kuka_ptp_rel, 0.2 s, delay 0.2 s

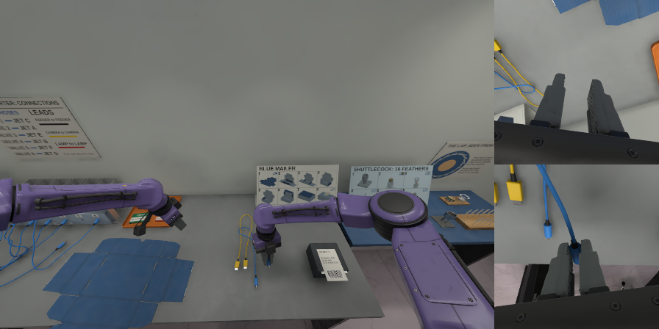R joints 94 21 58 94 -49 -83 -107, 409 -78 107, -29 -8 -95, 28 -96 0, 13. L joints 138 47 23 113 -54 -51 15, 492 259 221, 15 -13 -98, 62 78 -1, 29. Torso joints 835. Base. Head 0 38. Camera 136 0 784, 79 0 -62, 0 -100 0

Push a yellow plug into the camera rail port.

R: PTP_REL {A1 1.10, A2 2.36, A3 0.33, A4 0.80, A5 0.62, A6 0.06, A7 3.46}
R: GRIP(0.3)
L: PTP_REL {A1 -4.08, A2 2.17, A3 3.50, A4 -0.44, A5 -0.85, A6 -0.88, A7 -7.96}
SET_torso({t1 2.3})
